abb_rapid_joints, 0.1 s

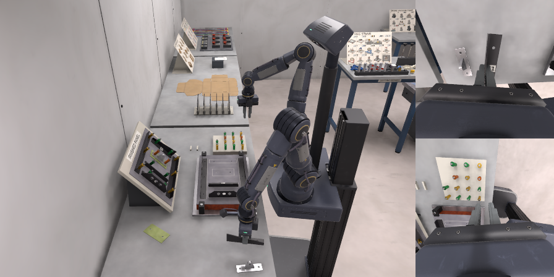R joints -36 -7 -55 120 -29 61 70, 300 -364 1073, 0 0 -100, -97 -26 0, 17. L joints 27 15 -17 128 -24 26 -24, 266 405 932, 0 0 -100, -2 -100 0, 2. Torso joints 590. Base. Camera 255 1279 1966, 14 -83 -54, -99 -15 -3
T_ROB_R: MoveAbsJ [-36.3,-7.0,-54.7,119.7,-28.6,60.8,69.6], vmax, fine, tool0;
T_ROB_R: g_MoveTo 17.3;
T_ROB_L: MoveAbsJ [27.4,14.5,-16.6,127.7,-24.1,26.1,-23.6], vmax, fine, tool0;
T_ROB_L: g_MoveTo 2.0;
Set_torso [590.2];
Set_base [0.0,0.0,0.0];

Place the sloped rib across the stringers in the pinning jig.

T_ROB_L: MoveAbsJ [26.8,13.0,-16.5,127.8,-24.1,27.6,-23.3], vmax, fine, tool0;
T_ROB_L: g_MoveTo 0.0;
Set_base [0.0,-0.1,0.0];
